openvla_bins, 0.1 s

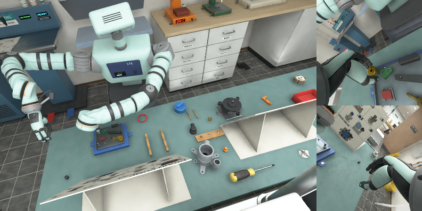R -470 123 732, 8 67 74, 25 70 -66, 35, tips 12 16 105, 18 63 105, 3 63 106. L -308 117 850, 8 67 74, 61 55 -57, 34, tips 13 -15 104, 17 -62 105, 3 -62 105. Base. Camera 738, -8 -67 -74

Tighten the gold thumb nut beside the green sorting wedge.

128 128 128 128 128 128 111 128 128 128 128 128 128 128 128 128 128 128 128 128 126 125 112 128 128 128 128 128 128 128 128 128 128 128 128
